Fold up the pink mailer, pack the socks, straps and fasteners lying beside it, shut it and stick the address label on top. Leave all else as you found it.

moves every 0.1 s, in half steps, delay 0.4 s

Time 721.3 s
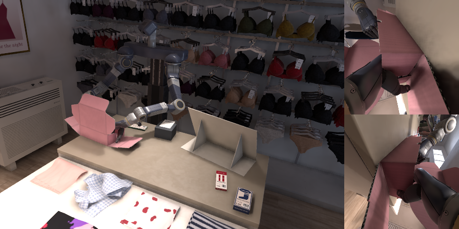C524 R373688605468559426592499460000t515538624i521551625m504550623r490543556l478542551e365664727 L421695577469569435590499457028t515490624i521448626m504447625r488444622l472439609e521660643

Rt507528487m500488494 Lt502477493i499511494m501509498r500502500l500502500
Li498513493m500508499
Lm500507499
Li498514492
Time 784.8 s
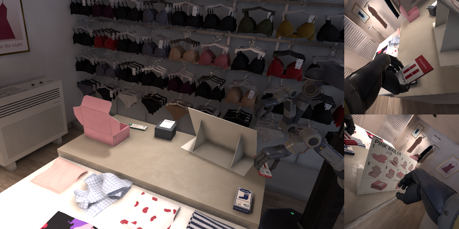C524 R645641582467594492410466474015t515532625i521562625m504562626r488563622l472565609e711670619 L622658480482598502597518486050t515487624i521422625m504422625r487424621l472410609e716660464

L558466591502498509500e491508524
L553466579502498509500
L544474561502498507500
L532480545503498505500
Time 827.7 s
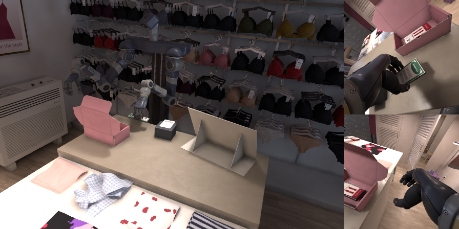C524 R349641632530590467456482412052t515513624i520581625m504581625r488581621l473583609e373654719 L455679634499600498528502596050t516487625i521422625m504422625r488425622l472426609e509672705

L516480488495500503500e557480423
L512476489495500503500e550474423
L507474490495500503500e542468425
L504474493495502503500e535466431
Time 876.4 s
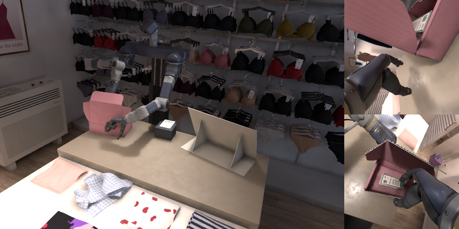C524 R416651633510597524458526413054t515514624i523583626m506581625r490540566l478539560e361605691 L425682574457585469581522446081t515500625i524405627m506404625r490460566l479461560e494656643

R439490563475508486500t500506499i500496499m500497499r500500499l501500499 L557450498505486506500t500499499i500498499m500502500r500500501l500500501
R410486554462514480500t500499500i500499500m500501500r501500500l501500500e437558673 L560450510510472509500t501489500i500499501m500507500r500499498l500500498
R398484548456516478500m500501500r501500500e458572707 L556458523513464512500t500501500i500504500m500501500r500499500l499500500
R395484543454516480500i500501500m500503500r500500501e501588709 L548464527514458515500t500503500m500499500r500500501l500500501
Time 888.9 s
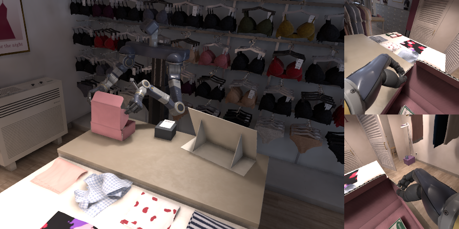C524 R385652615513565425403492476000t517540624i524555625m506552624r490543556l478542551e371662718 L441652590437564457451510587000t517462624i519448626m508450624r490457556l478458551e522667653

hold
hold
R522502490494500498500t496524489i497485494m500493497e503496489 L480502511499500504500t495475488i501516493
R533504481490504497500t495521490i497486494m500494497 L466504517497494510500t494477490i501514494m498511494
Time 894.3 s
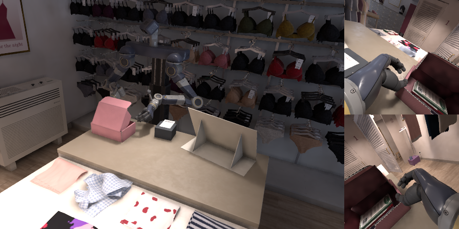C524 R394674640519545412404492475023t515528624i523565625m507566625r490540565l479539559e373665758 L458671612422546458459512590024t515473624i524434625m506433625r490460566l479461560e560662679

R478454516522468517500t500502500i500498500m499498500 L507474462475540472500t500503500i500498500m500498500e515390458
R493450510524470516500t500503500m499499500 L498482458470540474500t500507500i500493500m500493500
R505448504526472516500t500501500 L496486457470540476500
R510464501517480512500t500503500i500498500m500499500e486394477 L498490472480526483500
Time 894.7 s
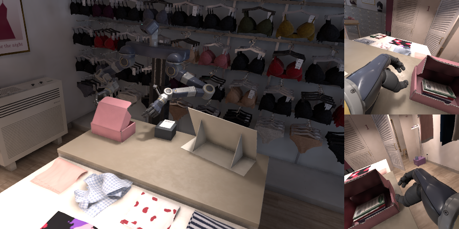C524 R387666646529558424412485455028t515525624i523568625m507569625r490540566l479539560e356644764 L468662609427565478489521597032t515476624i524430625m506430625r490460566l479461560e577634669

R506484502t500500501i501500500e499486502 L500496492492510493500
Rt500502500i500498500e503536511
R505488504508494502500t500503500i500497500m500497500e500492494 L497494495491510495500t500504500i500496500m500497500
R516468501520482510500t500501500i500499500m500499501e501402463 L495488475480526483500
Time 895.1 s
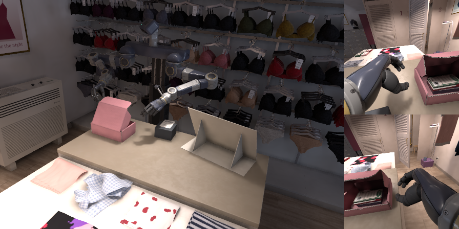C524 R385656649536574444427485433025t515527624i523566625m506567625r490540566l479539560e344607759 L468658600436575485525539589045t515483624i524423625m507423625r490460566l479461560e578612660

R520468498520480510500t500506498i500497499m500498499r500500499l500500499e505398462 L496490472480526483500m500497500
R513484498509490505500t500501500i500499500m500497500r499500500l501500500e502476488 L500496485490512493500
Rt500504499i500497499m500498499r500500499e494538506
R500498506t501508498i499495499m500496499r500500497l500500498e493558510 L500496506500500500500
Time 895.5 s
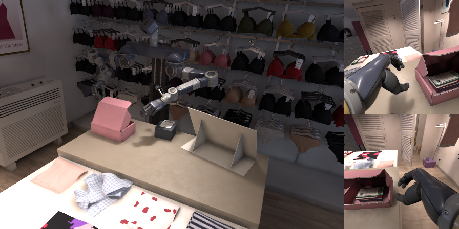C524 R386654650537578450431487429021t515529624i524564626m506566625r490540566l479539560e344605759 L468658598439577485534543584049t515485624i524421625m507421625r490460566l479461560e577609659

Rt500498500i500501500m500501500r500500501l500499500e496560507
R506486502507492504500t500501500i500499500m500499500r500500501l500499500e499508489 L499498489492510493500t500504500i500496500m500496500
R517462499520482510500t499498502i501499501m500498501l500500501e501436469 L499494470478526483500
R521460498520482510500e502440465 L499492470480528483500
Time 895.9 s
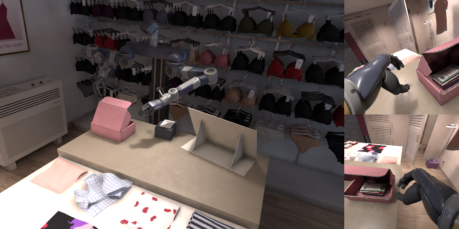C524 R389649649537584460438490422015t515532624i524562625m506563625r490540566l479539559e344596756 L468657594443581485547547575055t515488624i524418625m507418625r490460566l479461560e575603655

R515480498509490505500t500501500i499500500m501500500e498496480 L502496488490514491500
Rt501509498i499496499m500496499r500500498l500500499e494538494
R503496505502498501500t500503500i500497500m500496500r500500501l501500500e492538493 L499496504496502499500t500504500i500496500m500497500
R516480503513488506500r500500501e498488466 L496494486486516490500
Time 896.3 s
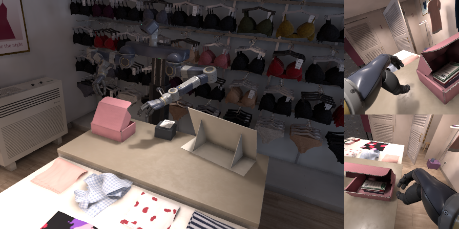C524 R389647650537586465442492419012t515534623i524560625m506562624r490540566l479539559e344597754 L468656592445582484553549570059t515490624i524416625m507416625r490460566l479461560e573600653

R533464495521480513500t500499500i500501500m500501500r500500501l500500501e498464439 L495494469479530481500m500497500
R527472494515486511500t500506498i499497499m500498499r500500498l500500499e497494447 L497498474483522487500
R511488497t500501500i500499500m500499500r500500499l500500501e495526474 L501498490493508496500
Rt500504499i500497499m500497499r500500499l500500499e496542486
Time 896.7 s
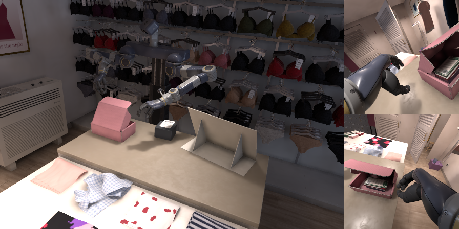C524 R392643650535590474448496415004t516539623i523557625m506558624r490540565l478539559e343600751 L468656589449585483563549560063t515492624i524414625m507414625r490460566l479461560e572598652

R517494499503496503500t499500502i501497501m500497501r500500501l500500501 L501492498494508494500t500504500i500497500m500496500
R546488485514492510500t500501501m500497501 L498492480480524483500
R570486469518492516500t500501501i500497500m500497501e522460373 L493494462471538479500t500507500i500494500m500494500
R581492462518496518500t500504499i499497499m500499499e534472362 L486498456469542478500i500495500
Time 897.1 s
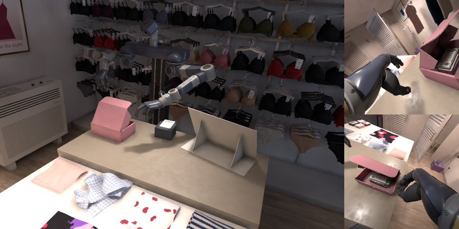C524 R396638649531594487456502410000t516542623i523554625m506556624r490540565l479539559e342598742 L467656584455587481575549544070t515495624i524411625m507411625r490460566l479461560e568596648

R582496464516498517500t501510497i498495498m500496498r500500498l500500498 L471508458468542480500t500507500i500493500m500493500
R583496469515498519500t502516494i498492497m499494496r500500497l501500497 L449518462467544486500
R577496475514498517500t502517493m499493496r500500497 L433524465467546492500t501506499i500494499m500493500
R567496479510498514500i498492497r500500497l501501497 L429528466469546493500
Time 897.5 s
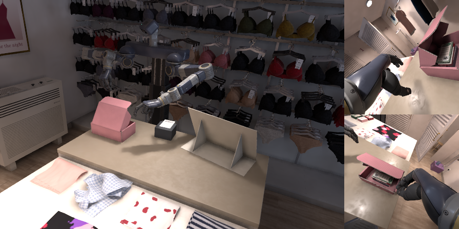C524 R404636647525597496460506408000t515541625i524552626m506553625r490540566l479539560e344595725 L467654580460589476586545524078t515500624i524407625m507406625r490460566l479461560e564594644

R555496483509498511500r500500497 L434526470471540493500t500505499i500496499m500495500
R545496489507500511500r500500497l500500498e550480452 L444520477476532495500t500503499
R529496494504500507500t502514494r500500497l500500498e536484471 L462512486484522497500i500498500
R513496500l500500498 L484504497
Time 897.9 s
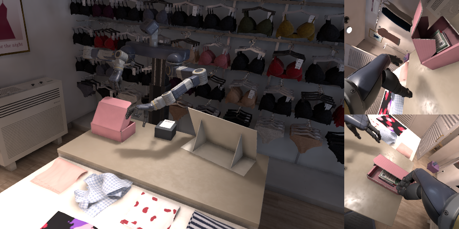C524 R422636639512599508460512409000t515545624i524551625m506551624r490540563l479539557e358588699 L457658570461586468592536484094t515507624i524399625m507399625r490460566l479461560e552602633

Rr500501498l500501498
R501498504r500501498l500501498
hold
Rr499501499l500501499
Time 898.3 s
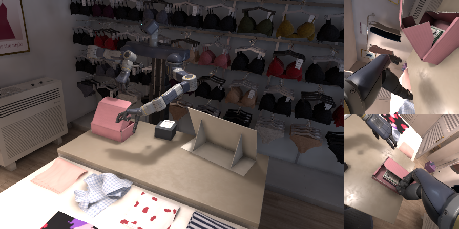C524 R431635636505599513460514409000t515545623i524551625m506551624r490540560l479540555e369583688 L446662564456582464586527457096t515512623i524395624m507394625r490460566l479461560e537609626

Rl500501499
R495500503r499501499 L497496503
Rr500502499
R497500503 L497498503498500499500
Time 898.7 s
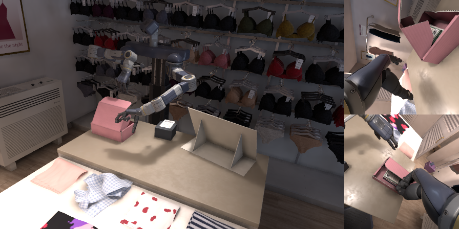C524 R432635636504599513460514409000t515545623i524551625m506551624r491541557l478541552e369583688 L445663564455582464585526455096t515512623i524394624m507394625r490460566l479461560e536609625

hold
hold
hold
hold
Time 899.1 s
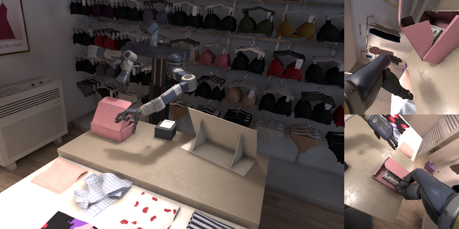C524 R431635636504599513460514409000t515545623i524551625m506551624r490542556l478542551e369583688 L444662563455582464585527455096t515512623i524394624m507394625r490460566l479461560e536609625

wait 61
R498506501502500499500t502517492i497490496m500492496 L478510510501502498500
R497514497505500497500t504524488i496487494m500489494 L456524516501504498500
R495516496505500497500t504525487i496486494m499488494 L436536524501506496500
R495514496505500497500i497486493 L424544529501506496500
R497514495503500497500t503526487i497485493 L415552533499506496500
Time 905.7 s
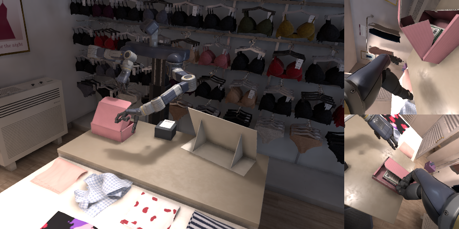C524 R431635636504599513460514409000t515545623i524551625m506551624r490543556l478542551e369583688 L444663563456582463585526455096t515512623i524394624m507394625r490460566l479461560e536609625

R499514496503500497500t503525487 L416556535500506494500
R499514498505500497500i494491496 L438552538501506496500
R497514497504500499500 L464546537
R499514498504500499500 L486538531
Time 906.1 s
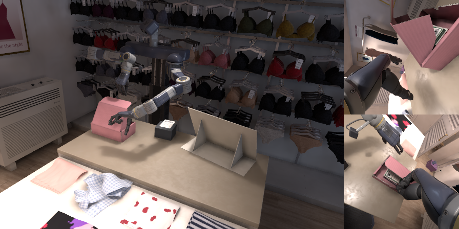C524 R431638635506598517460518410000t516546623i524550625m506550624r490543556l478542551e369586687 L431670567456583466584525452096t515512623i524394624m507394625r490460566l479461560e526613623

R499514496504500499500i495488494 L496530526
R497510491502500499500 L500518515
R492508485e501504498
R490512484496500501500i499487494e501504498
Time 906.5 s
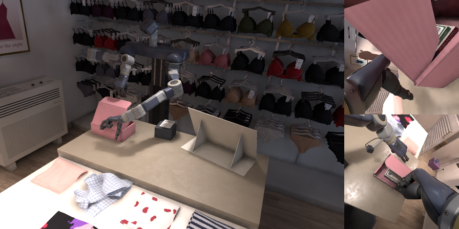C524 R430642633507598521460522411000t515551622i524549625m506550624r490543556l478542551e369588686 L417682574457585468583523449096t515512623i524394624m507394625r490460566l479461560e515619622

R495516490491500503500e498506499
R498522499486500506500m500489494e498504501
R502524507483500507500t503520489i495490495 L501500504498500499500
R503526509485500508500
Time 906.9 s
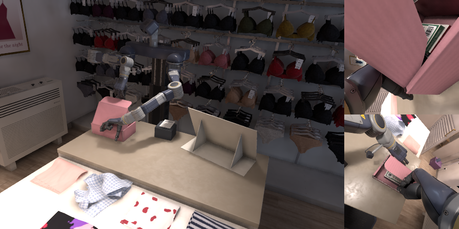C524 R429644631508597523461524411000t513550622i520549625m505550624r490543556l478542551e369590685 L417687578457584468583523449096t515512623i524394624m507394625r490460566l479461560e516622623

R503526509486500506500i496489495
R502526507486500504500i498488494
R499524504488502505500 Lt500500499
R498526506488502505500t504518490
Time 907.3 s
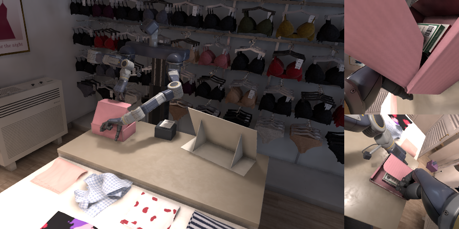C524 R429649630504599514460514409000t515552621i524547624m504549623r490543556l478542551e368591686 L417687578457585468583522449096t515512623i524394624m507394625r490460566l479461560e516621623

R500526506490500505500e504508495 Lt501500499
R501516504e503500497 Lt501498500
R501504504498500501500 Lt501497501
Lt501497501
